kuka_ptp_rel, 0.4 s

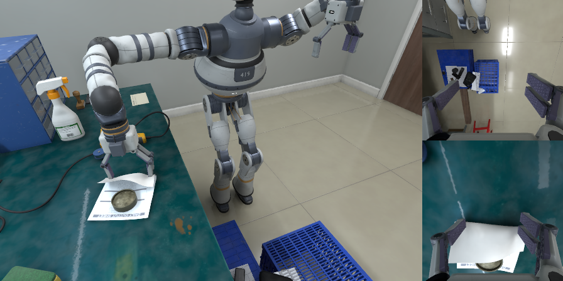R joints 144 81 47 89 -85 -80 17, 370 -508 20, 0 0 -100, 21 98 1, 102. L joints 160 41 71 107 -51 -95 61, 343 167 259, 0 0 -100, 0 100 0, 120. Torso joints 393. Camera 909 -444 480, -76 26 -59, 35 94 -4

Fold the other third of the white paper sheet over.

R: PTP_REL {A1 0.89, A2 0.00, A3 0.25, A4 -0.47, A5 0.17, A6 -1.22, A7 -7.46}
R: GRIP(81.0)
L: PTP_REL {A1 -0.06, A2 -0.06, A3 -0.02, A4 -0.04, A5 -0.01, A6 0.03, A7 -0.01}
